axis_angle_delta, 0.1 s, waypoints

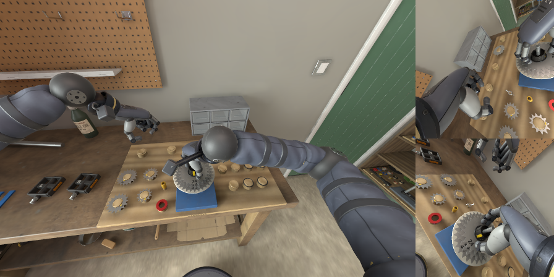R 418 62 158, 2 1 -100, 82 58 2, 48, tips 15 14 124, 24 76 125, 7 77 126, -10 40 63, -21 39 57. L 498 230 226, 1 0 -100, -76 64 -1, 17, tips 17 -25 107, 17 -69 108, 6 -44 75, -10 -40 66, -22 -39 60. Base. Camera 134 3 543, 75 3 -66, 3 -100 0

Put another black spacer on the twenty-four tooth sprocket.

right position: 0.0 0.0 0.1; rotation: 0.41 -0.88 -0.23 0.4; gripper: 4.9; thumb: 0.0 -0.1 0.0; index: 0.0 -0.1 0.0; middle: 0.0 -0.1 0.0; ring: 0.0 0.0 0.0; little: 0.0 0.0 0.0
left position: 0.0 0.0 0.0; thumb: 0.0 0.0 0.0; index: 0.0 0.1 0.0; middle: -0.1 0.0 0.0; ring: 0.1 0.1 0.0; little: 0.0 0.1 0.0
base: 0.0 0.0 0.0
